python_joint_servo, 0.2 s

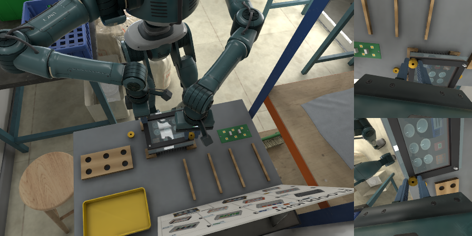R joints 97 61 -107 124 -93 79 -12, 368 -238 80, 0 0 -100, 96 -27 0, 24. L joints 87 -14 -93 47 -91 86 41, 504 -122 80, 0 0 -100, -35 -94 0, 22. Torso joints 374. Base. Camera 759 -321 738, -44 24 -86, 44 90 3
right.servo_j([1.696, 1.070, -1.860, 2.166, -1.617, 1.386, -0.204])
right.gripper.move(0.024)
left.servo_j([1.511, -0.252, -1.630, 0.824, -1.582, 1.497, 0.720])
left.gripper.move(0.022)
torso.move(0.374)
base.move(0.000, 0.000, 0.000)

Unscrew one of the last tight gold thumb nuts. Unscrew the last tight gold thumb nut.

right.servo_j([1.681, 1.074, -1.844, 2.165, -1.621, 1.391, -0.718])
right.gripper.move(0.000)
left.servo_j([1.511, -0.251, -1.631, 0.827, -1.584, 1.494, 1.183])
left.gripper.move(0.000)
